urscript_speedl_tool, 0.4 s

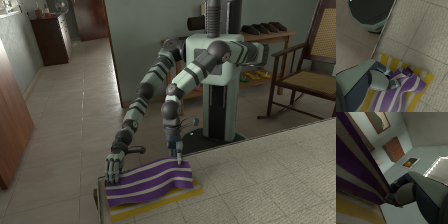R -221 576 609, -5 65 -75, -7 -76 -65, 0, tips 12 27 104, 18 41 105, 3 39 106, -11 40 103. L 4 575 680, 5 65 -76, 4 -76 -65, 1, tips 13 -29 106, 18 -44 106, 3 -41 106, -12 -41 103. Camera 636, -3 47 88, 100 7 0

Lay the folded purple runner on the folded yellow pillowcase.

speedl(in_tool([-0.014, -0.065, 0.011, -0.04, -0.01, -0.01]), a=5) # right
rq_move(255) # right
set_thumb([-0.005, -0.023, 0.024]) # right
set_index([0.003, 0.023, 0.018]) # right
set_middle([-0.005, 0.019, 0.010]) # right
set_ring([-0.001, 0.012, 0.001]) # right
speedl(in_tool([-0.007, -0.067, 0.013, -0.04, 0.00, 0.00]), a=5) # left
rq_move(255) # left
set_thumb([-0.006, 0.027, 0.029]) # left
set_index([0.003, -0.024, 0.017]) # left
set_middle([-0.003, -0.017, 0.009]) # left
set_ring([-0.002, -0.011, 0.002]) # left
